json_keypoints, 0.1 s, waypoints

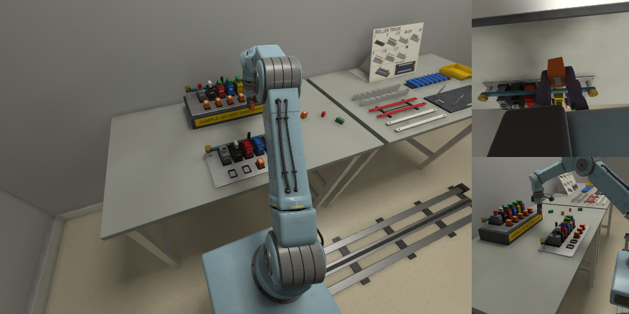R 676 -158 122, 1 0 -100, 14 -99 0, 21. Base. Head -20 50. Camera 12 158 616, 60 -23 -77, -35 -94 0
{"arm": {"points": [674.5, -157.3, 242.1, 672.7, -137.5, 122.0, 678.3, -177.7, 122.2]}, "base": [0.0, 0.0, 0.000], "head": [-0.358, 0.872]}

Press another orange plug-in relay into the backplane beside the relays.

{"arm": {"points": [647.5, -144.1, 245.7, 646.3, -134.5, 125.6, 649.4, -154.3, 125.7]}}
